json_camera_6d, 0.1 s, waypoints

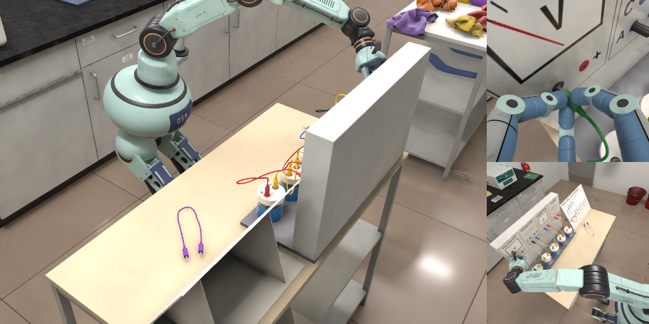R 422 -210 1535, 27 93 -26, -85 36 39, 7, tips 0 -9 143, 12 5 144, -11 5 144. Base. Camera 984, 2 -79 -61
{"arm": {"position": [0.422, -0.210, 1.535], "rotation": [-0.451, -0.116, -0.885, -0.850, 0.357, 0.387], "gripper": 0.007, "thumb": [0.000, -0.009, 0.143], "index": [0.012, 0.005, 0.144], "middle": [-0.011, 0.005, 0.144]}, "base": [0.000, 0.000, 0.000]}

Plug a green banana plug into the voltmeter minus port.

{"arm": {"position": [0.424, -0.207, 1.534], "rotation": [-0.455, -0.121, -0.882, -0.848, 0.362, 0.387], "gripper": 0.000, "thumb": [0.000, -0.010, 0.143], "index": [0.005, 0.003, 0.141], "middle": [-0.005, 0.004, 0.141]}, "base": [0.000, 0.000, 0.000]}
